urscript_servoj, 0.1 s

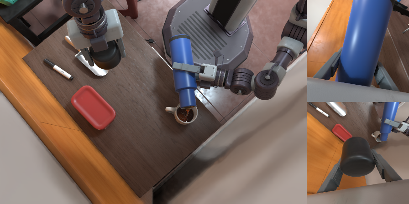R joints 120 -7 -120 48 -65 47 89, 638 56 433, 11 25 -96, -91 42 0, 71. L joints -5 19 16 99 -69 5 104, 460 150 133, 56 -81 -19, -11 16 -98, 72. Torso joints 809. Camera 696 305 1178, -9 -11 -99, -75 66 0
servoj([2.0922, -0.1299, -2.0978, 0.8296, -1.1339, 0.8141, 1.5527]) # right
rq_move(81) # right
servoj([-0.0917, 0.3334, 0.2757, 1.7208, -1.2110, 0.0832, 1.8221]) # left
rq_move(78) # left
set_torso([0.809])

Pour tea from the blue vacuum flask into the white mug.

servoj([2.0927, -0.1279, -2.0951, 0.8332, -1.1346, 0.8113, 1.5536]) # right
rq_move(103) # right
servoj([-0.0923, 0.3336, 0.2768, 1.7237, -1.2117, 0.0844, 1.8266]) # left
rq_move(101) # left
